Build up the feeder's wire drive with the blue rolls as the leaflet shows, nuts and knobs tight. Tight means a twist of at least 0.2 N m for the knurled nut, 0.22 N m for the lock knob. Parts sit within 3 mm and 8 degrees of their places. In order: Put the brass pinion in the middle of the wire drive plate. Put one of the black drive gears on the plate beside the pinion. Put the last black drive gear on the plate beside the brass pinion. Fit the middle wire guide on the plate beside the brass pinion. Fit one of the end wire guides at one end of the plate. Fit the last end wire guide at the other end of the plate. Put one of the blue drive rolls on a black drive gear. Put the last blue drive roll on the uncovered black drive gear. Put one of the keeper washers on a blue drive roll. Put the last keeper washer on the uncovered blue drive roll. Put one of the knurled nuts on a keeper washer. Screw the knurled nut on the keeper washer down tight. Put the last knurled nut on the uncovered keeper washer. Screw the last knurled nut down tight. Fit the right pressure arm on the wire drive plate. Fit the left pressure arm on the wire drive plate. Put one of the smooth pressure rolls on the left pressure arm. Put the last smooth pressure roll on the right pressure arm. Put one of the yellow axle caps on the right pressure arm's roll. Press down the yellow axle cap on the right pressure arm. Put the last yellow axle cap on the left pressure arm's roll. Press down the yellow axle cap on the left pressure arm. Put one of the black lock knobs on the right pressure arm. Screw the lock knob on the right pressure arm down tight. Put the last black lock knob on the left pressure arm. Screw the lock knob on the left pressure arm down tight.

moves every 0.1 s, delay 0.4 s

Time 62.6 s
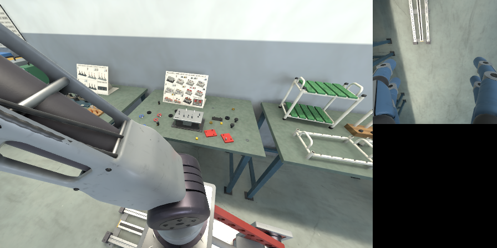C541 R350575261501600500475500403126t518426647i518574647m482574647r482426647e439486272 E424541

hold
B500500498
B502500493
B504500486
B506500479
B507500471
B509500464
B512501457
B514502451
B516502445
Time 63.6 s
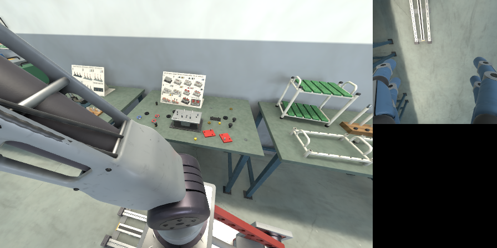C541 R350575261501600500475500403126t518426647i518574647m482574647r482426647e439486273 E424541

B518502439
B520503433
B522505428
B523507424
B525509420
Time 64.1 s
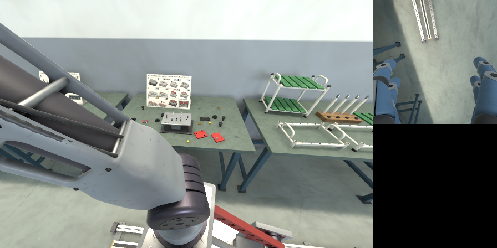C541 R350575261501600500475500403126t518426647i518574647m482574647r482426647e439486273 E424541

B526510416
B527512413
B526515411
B526517410
B526519409
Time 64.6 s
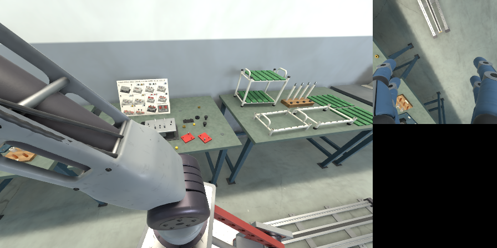C541 R350575261501600500475500403126t518426647i518574647m482574647r482426647e438486276 E424541

B526520408
B524522408
B522523409
B519524410
B517524412
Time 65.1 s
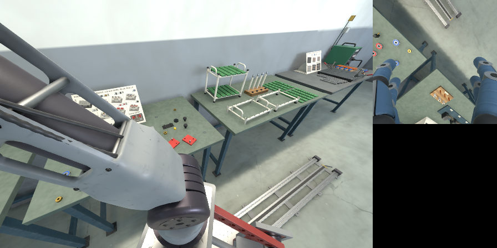C541 R350575261501600500475500403126t518426647i518574647m482574647r482426647e440487272 E424541

B515524414
B514524418
B511523422
B509522426
B507520430
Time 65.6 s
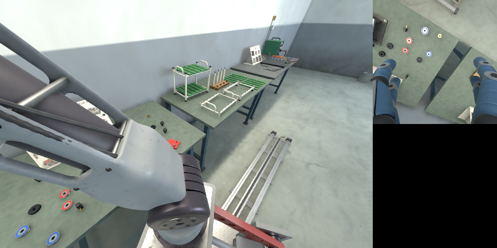C541 R350575261501600500475500403126t518426647i518574647m482574647r482426647e439487273 E424541

B505519435
B504517441
B503514447
B502512453
B501510460
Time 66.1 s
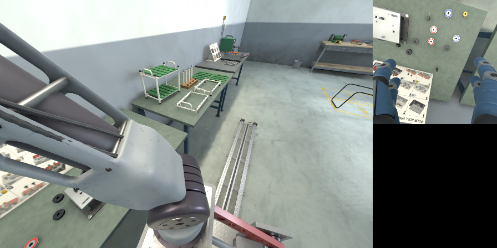C541 R350574261501600500475500403126t518426647i518574647m482574647r482426647e439487274 E424541

B501509467
B500507474
B500505481
B500503488
hold
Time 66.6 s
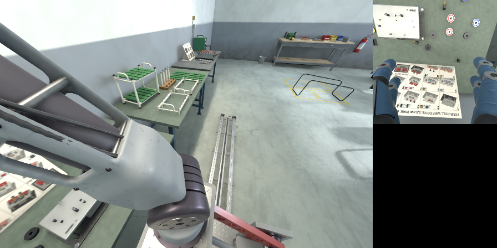C541 R350575261501600500475500403126t518426647i518574647m482574647r482426647e440486272 E424541

hold
hold
hold
hold
R499503500e499503501
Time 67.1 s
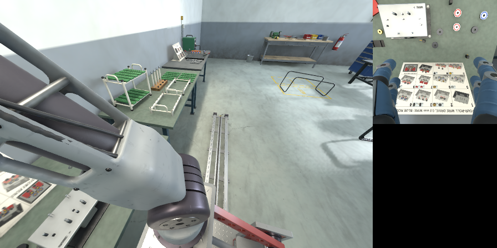C541 R350575261501600500475500403126t518426647i518574647m482574647r482426647e439487272 E424541

R497511501e497508502
R496520501e495514503
R498526501e495517503
R500528500e497517503
R502525500e498516503
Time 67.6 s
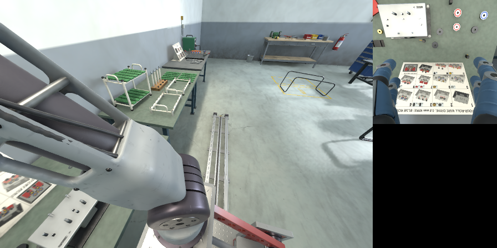C541 R350574261501600500475500403126t518426647i518574647m482574647r482426647e440486272 E424541

R503520499e500515503
R503514499e502515503
hold
R502501499
hold
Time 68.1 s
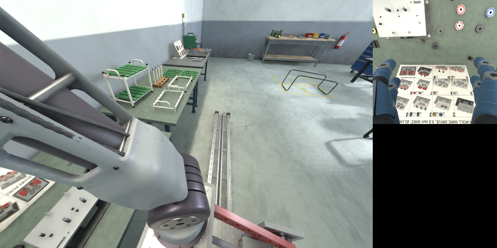C541 R355577259501600500475500403126t518426647i518574647m482574647r482426647e444484272 E424541

hold
hold
hold
E511502
E536505
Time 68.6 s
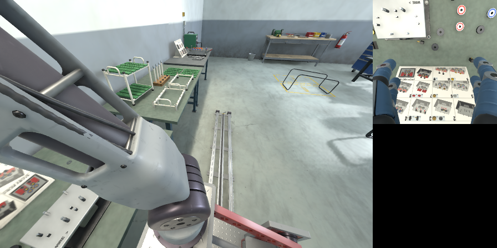C541 R359574258501600500475500403126t518426647i518574647m482574647r482426647e447482272 E424541

E571510
E605515
E630518
E640520
E633519
E610516
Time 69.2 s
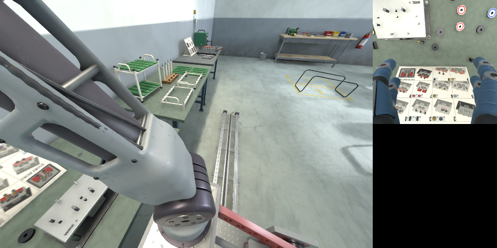C542 R363574273501600500465500406126t518426647i518574647m482574647r482426647e452482278 E430542

E574510
hold
hold
hold
hold
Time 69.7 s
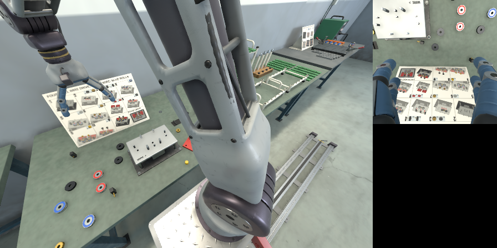C547 R411572343501600499419500442126t518426647i518574647m482574647r482426647e487480297 E465546

hold
hold
R499502497t500501500
R497504493t500504500i500496500m500496500r500504500
R495507487t500507500i500493500m500493500r500507500
R492510482500501500500t500509500i500490500m500490500r500510500
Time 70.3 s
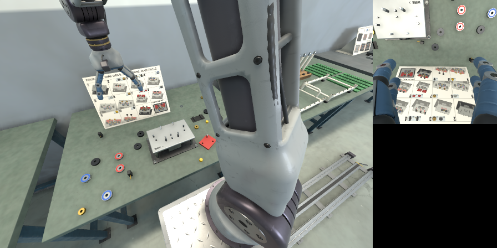C549 R435572359501600499409500459126t518426647i518574647m482574647r482426647e501480298 E476548

R490514476500503500500t500510500i500490500m500490500r500510500
R488518470500504500500t500508500i500490500m500490500r500510500
R486521466500505500500t500507500i500490500m500490500r500510500
R485522463500507501500t500505500i500489500m500489500r500511500
R484523462500507501500t500506500i500489500m500489500r500511500
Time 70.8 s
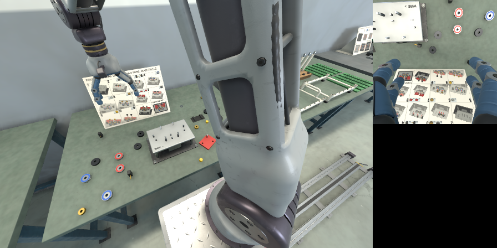C549 R432575353501600499409500460113t518435647i518564647m482564647r482436647e500479297 E476548

R485523461500507500500t500506500i500489500m500489500r500511500
R484525461499507500500t500507500i500489500m500489500r500511500
R485525461499508500500t500508500i500489500m500489500r500511500
R484524462500508501500t500509500i500489500m500489500r500511500
R484525462500507501500t500509500i500489500m500489500r500511500
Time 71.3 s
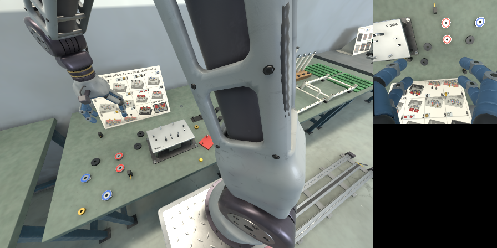C549 R425586335500600500405500469086t518446647i518548647m482548647r482452647e497479291 E476548

R485525462499507501500t500508500i500488500m500488500r500512500
R485526462499507500500t500509500i500494500m500494500r500506500
R485525462500507500500t500510500i500495500m500495500r500505500
R484526463500507500500t500511500
R485526463500507501500t500504499i500492498m500492498r500508498
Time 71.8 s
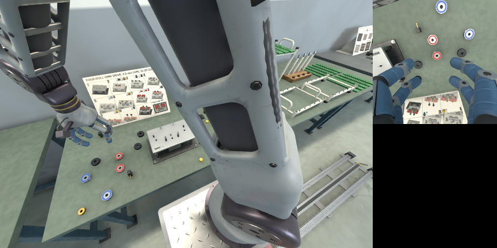C549 R418597318500600500402500481059t518458647i518534647m482534647r482466647e489481286 E476548

R485527463499507501500t500512496i500480493m500480493r500520493
R486527463499507501500t500503500i500501500m500501500r500499500
R485527464499508500500
R486528464500507500500
R486529465500507501500
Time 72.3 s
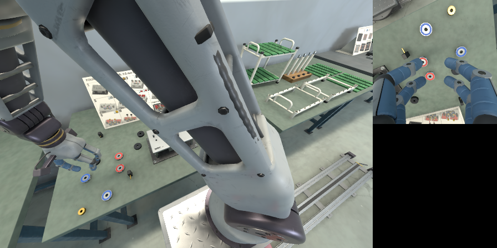C549 R410611297500600500400500495033t518472646i518522646m482522646r482478646e480486281 E476548

R488528469500505501500
R489526473499503500500
R491523480499502500500
R494521485
R497516492
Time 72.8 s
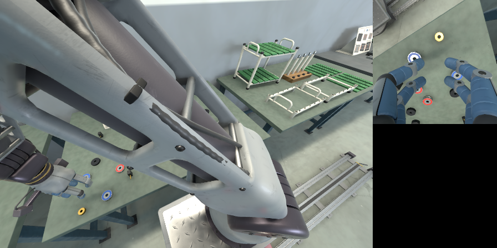C549 R403625280500600500400500507033t518475647i518525647m482525647r482475647e468493274 E476548

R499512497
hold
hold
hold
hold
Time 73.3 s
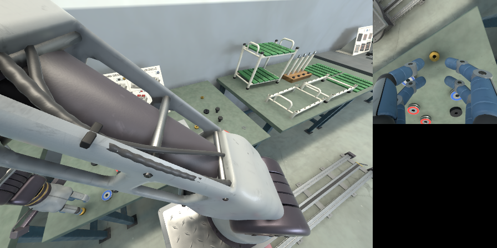C549 R400636272500600500400500510033t518475647i518525647m482525647r482475647e460500269 E476548

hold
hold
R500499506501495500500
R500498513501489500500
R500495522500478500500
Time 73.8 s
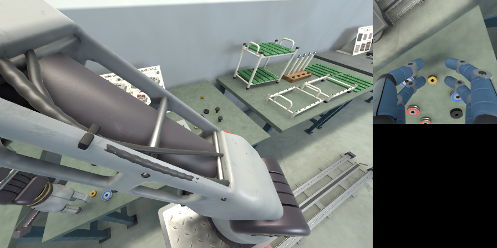C549 R400637272500600499400500510033t518475647i518525647m482525647r482475647e460501269 E476548

R501493526500470500500
R501494528500469500500
R501498524500474500500
R500504516500484500500
R501509507501493500500
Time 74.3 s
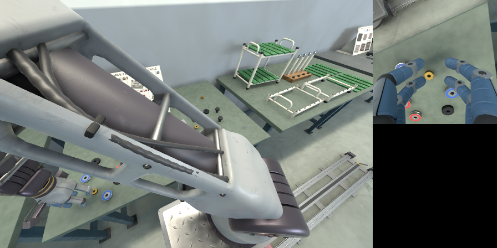C549 R400635278500600500401500489033t518475647i518525647m482525647r482475647e460500272 E476548

R501508501501498500500
hold
hold
R499500500
hold
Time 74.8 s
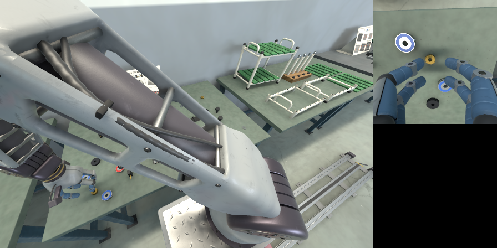C549 R400636286500600500409500458033t518475647i518525647m482525647r482475647e460501277 E476548

R500501502
R502501505
R502503508
R501504508
R501508507
R501511504
R501514502
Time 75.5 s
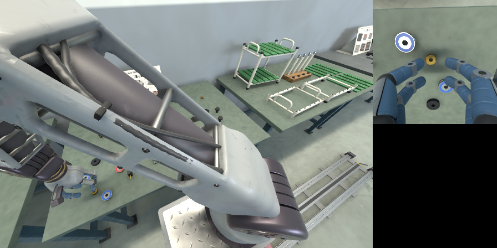C549 R400637287500600500409500458033t518475647i518525647m482525647r482475647e460501278 E476548

R500515501
R500514501
R500512500
R500510500
R500507500
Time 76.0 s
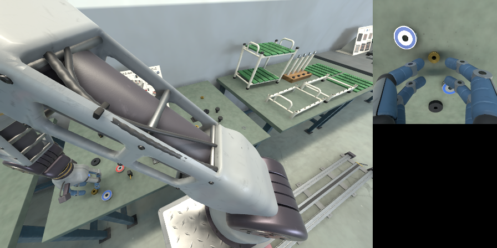C549 R401641290500600500409500458033t518475647i518525647m482525647r482475647e458504280 E476548

R500504500
R500503500
hold
hold
R500502500t500504500i500497500m500496500r500503500
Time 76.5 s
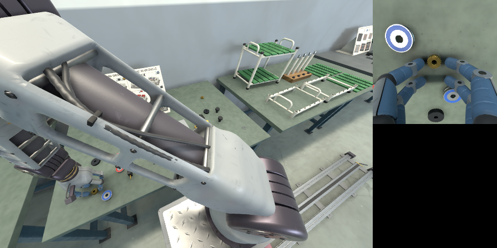C549 R401647290500600500409500458033t518475647i518525647m482525647r482475647e455507280 E476548

R500501500t500505500i500495500m500495500r500505500
Rt500505500m500495500
Rt500505500i500495500m500495500r500505500
Rt500504500i500495500m500495500r500505500
Rt500507498i500490497m500490497r500510497
Rt500518492i500476489m500476489r500524489
R500500500t500519492i500474488m500476488r500524489
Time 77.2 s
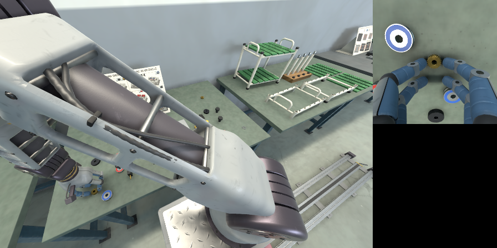C549 R401647290500600500409500458026t518479647i518521647m482521647r482479646e455507280 E476548

R500499500t500515494i500480492m500488495r500512495
R500496500t500508498i500489497m500500501r500499501
R501491500t500504499i500495498m500504502r500496502
R504484502t500503499i500496499m500505502r500495502
R514478509500502500500t500502499i500497499m500505502r500495502
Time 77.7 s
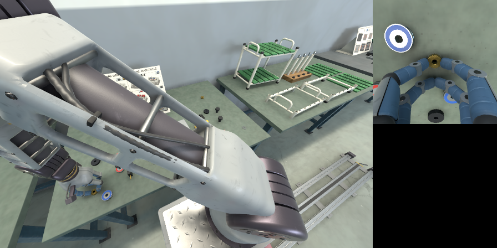C549 R401647290500600500409500458014t518485646i518515645m482505642r482494642e455507280 E476548

R526474517500505500500
R539471526500511500500
R548470532500516500500t500504499i500496499
R555471536499519499500
R557473537499520499500
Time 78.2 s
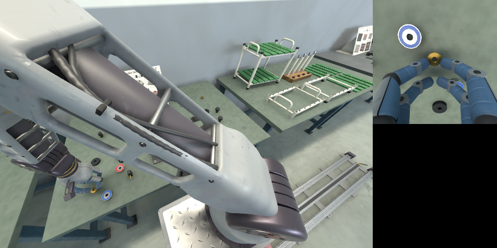C549 R404640292500600500408500460017t518484646i518517646m482511645r482489644e459503280 E476548

R557475538500520499500
R557476538501519499500
R558478538501519499500
R559479538500520499500
R559481539500520499500t500502499
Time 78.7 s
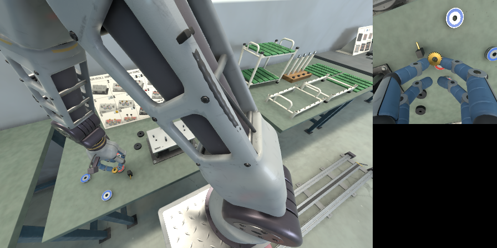C549 R429626308499600499401499488017t518484646i518517646m482512645r482488645e479488288 E476548

R559482539500519499500i500496499m500501500r500499500
R560486539500518499500
R558489538501517499500
R551496534501513499500t500505499i500493498m500497500r500503500
R541503527501508499500t500506498i500491497m500495499r500504499
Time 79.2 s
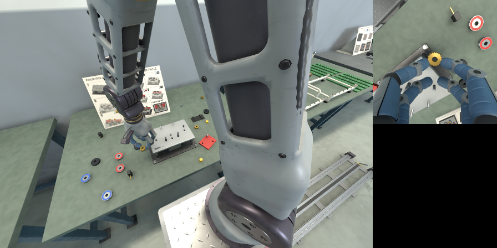C549 R458615327499600499402499522017t518484646i518517646m482512645r482488645e501477292 E476548

R525510517r500504499
R511513509t500505499i500493498m500499500r500501500
R503510503t500504499i500495498m500502500r500499500
Rt500503499i500496499m500503501r500497501
Rt500502499i500497499m500504501r500497501
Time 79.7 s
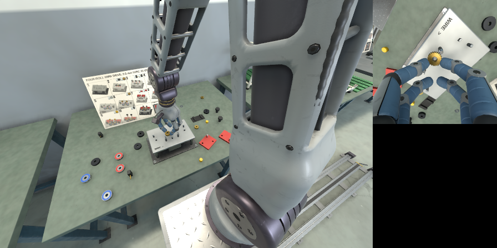C549 R483613343499600500410499543016t518484646i518516646m482509645r482490644e515474295 E476548

Rr500497501
Ri500498499m500503501r500497501
R500500501t500502500
R501502503499500500500i500498500
R501503504t500501500
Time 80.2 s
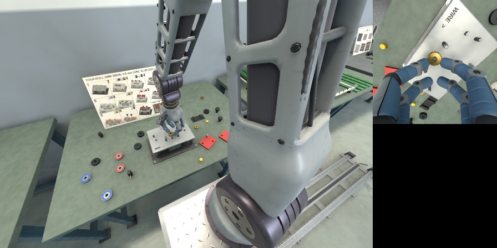C549 R485616344500600500410500543017t518484647i518517646m482511645r482488645e515476299 E476548

R501505504498500501500m500501500
R501506503r500499500
R501507502
R500507501
R500507500
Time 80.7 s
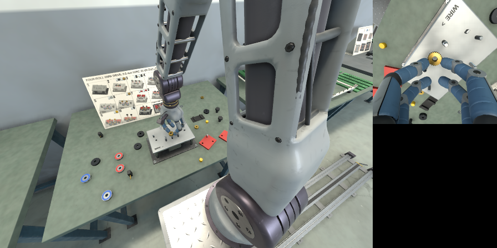C549 R485617345500600499410500543018t518484647i518517647m482514646r482486646e514476300 E476548

R500508500
R500507500
R499508501500496500500
R498508501500489500500
R497509501500484500500
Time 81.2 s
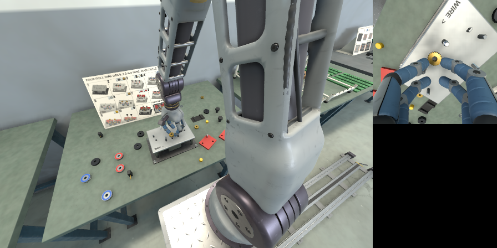C549 R485620346499600498410500543018t518483647i518517647m482514646r482485646e513478303 E476548

R496509501500482500500
R497508501500485500500i500498499
R498506501
hold
R500501500500500500500
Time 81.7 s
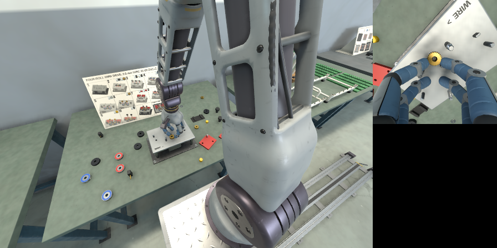C549 R485624346499600498405500531018t518483647i518517647m482514646r482485646e510480307 E476548

R500501500
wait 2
Rt500501500i500499500
Rt500500501i500499500
Rt500499500i500501500m500501500r500499500
Ri500501500
Rt500498500i500502500m500502500r500498500
Rt500498500i500502500m500502500r500498500
R500500500t500493500i500506500m500506500r500495500
Rt500489500i500509500m500509501r500491501
Rt500485500i500512500m500512501r500488501
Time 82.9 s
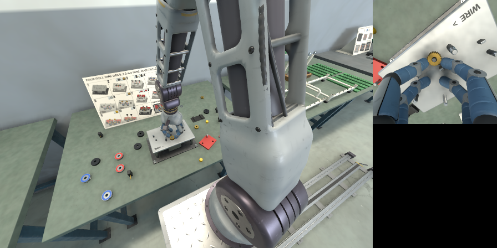C549 R484626346500600498402500518019t518483647i518518647m482516646r482483646e509481309 E476548

Rt500484499i500511500m500512501r500487501
Rt500487499i500507500m500512500r500487500
Rt500498500m500510500r500489500
Rt500504501i500501500r500492500
Rt500506501m500502500r500495500
R500500500t500503500m500499500
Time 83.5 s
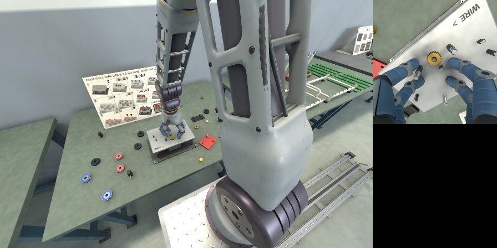C549 R484626346500600498402500518051t518464646i518531647m482529647r482471647e509481309 E476548

R500499500m500498500r500499500
R500494500
R500488500m500498500r500504500
R499480500r500505500
R498474499
